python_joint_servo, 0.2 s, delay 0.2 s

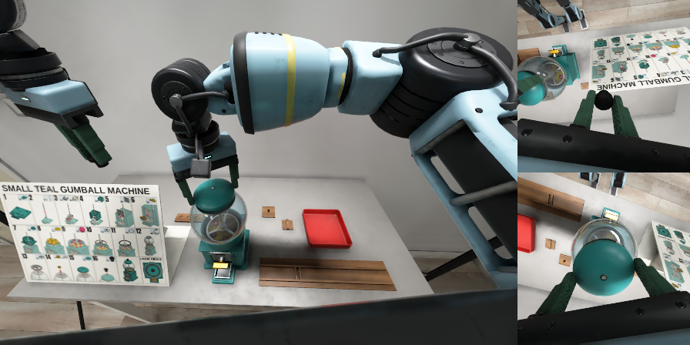R joints 122 2 -96 89 -68 86 -118, 376 73 293, 0 0 -100, -41 91 0, 90. L joints 131 53 -91 106 115 -106 31, 391 271 391, 0 0 -100, 44 90 0, 26. Torso joints 506. Base. Camera 111 -7 578, 74 -6 -67, -8 -100 0
right.servo_j([2.137, 0.028, -1.667, 1.555, -1.185, 1.498, -2.068])
right.gripper.move(0.090)
left.servo_j([2.280, 0.924, -1.596, 1.857, 2.001, -1.855, 0.539])
left.gripper.move(0.026)
torso.move(0.506)
base.move(0.000, 0.000, 0.000)

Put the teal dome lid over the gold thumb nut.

right.servo_j([2.130, 0.029, -1.672, 1.559, -1.192, 1.492, -2.065])
right.gripper.move(0.078)
left.gripper.move(0.014)
